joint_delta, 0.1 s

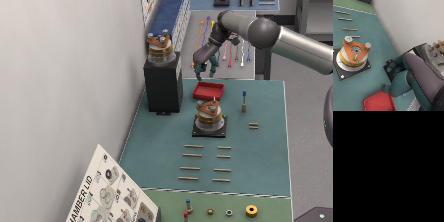R joints -6 64 -65 80 95 84 -110, 605 -179 157, 0 1 -100, 77 64 0, 21, tips 15 22 124, 15 72 126, 6 43 74, -10 40 66, -21 39 59. Torso joints 752. Base. Camera 308 1378 1180, 23 -77 -60, -97 -23 -8

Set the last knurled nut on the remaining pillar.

R539519498470524461565500t500500500i500500500m500500499l500500500 T499
